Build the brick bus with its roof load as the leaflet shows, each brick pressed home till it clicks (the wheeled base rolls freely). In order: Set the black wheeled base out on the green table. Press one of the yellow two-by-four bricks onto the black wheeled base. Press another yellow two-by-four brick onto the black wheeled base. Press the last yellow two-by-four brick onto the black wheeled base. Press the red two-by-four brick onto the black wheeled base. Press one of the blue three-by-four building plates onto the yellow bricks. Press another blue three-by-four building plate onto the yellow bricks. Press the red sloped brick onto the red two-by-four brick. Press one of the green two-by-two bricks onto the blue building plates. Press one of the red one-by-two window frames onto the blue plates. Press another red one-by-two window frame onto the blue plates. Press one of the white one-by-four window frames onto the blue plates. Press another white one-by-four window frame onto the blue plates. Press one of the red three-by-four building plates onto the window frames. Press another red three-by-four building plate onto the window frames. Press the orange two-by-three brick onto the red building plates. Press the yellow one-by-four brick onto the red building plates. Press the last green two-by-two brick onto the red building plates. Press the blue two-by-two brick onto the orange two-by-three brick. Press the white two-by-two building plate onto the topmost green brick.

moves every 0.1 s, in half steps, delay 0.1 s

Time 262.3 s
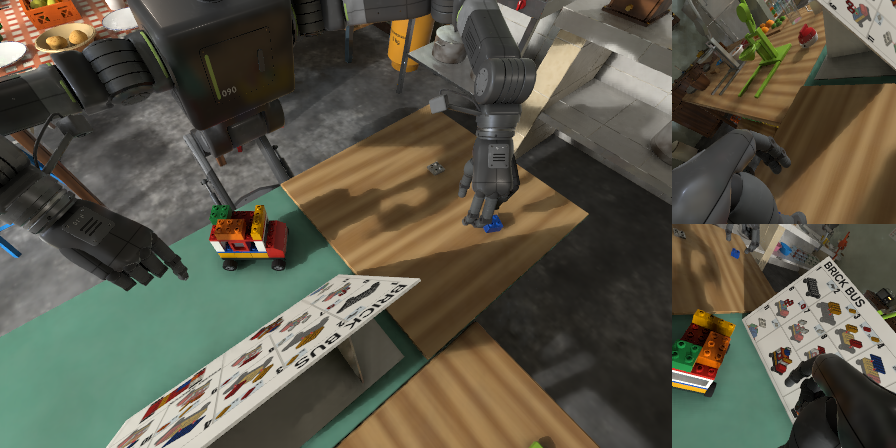C557 R428609302500600500595500467052t515501624i515593625m507544574r490541566l479539560e334579336 L562627343499600500495500600051t515487624i523420625m506420625r490460566l479461560e557574445

L570530508500486498500
L548524504
L532520506
L516510503
hold
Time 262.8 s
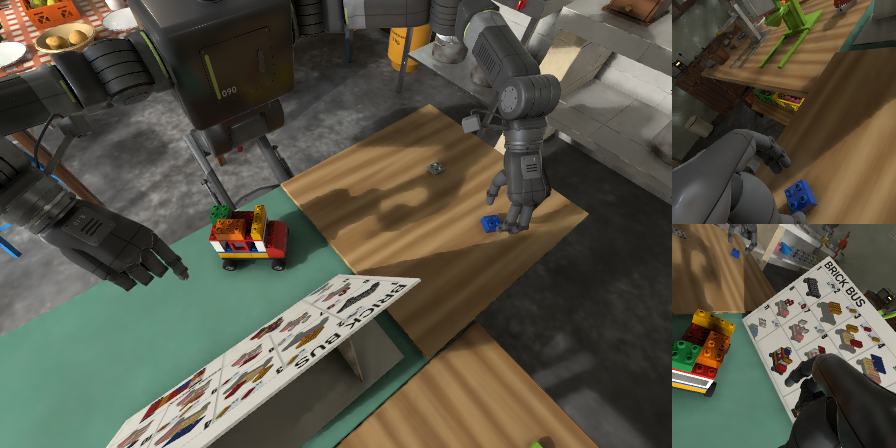C557 R428609302500600500595500467052t515501624i515593625m507544574r490541566l479539560e334579336 L579635344500600500483500599051t515487624i523420625m506420625r490460566l479461560e558580443

hold
hold
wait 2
L498498502
hold
hold
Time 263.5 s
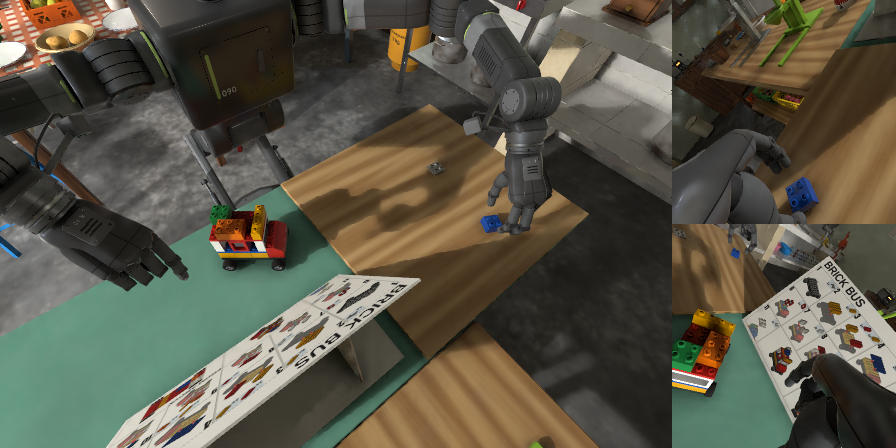C557 R428609302500600500595500467052t515501624i515593625m507544574r490541566l479539560e334579336 L579635344500600500483500599051t515487624i523420625m506420625r490460566l479461560e558580443

hold
L500514504
L502530506e502510498
L502536504e500508498
L502530502
L500516502
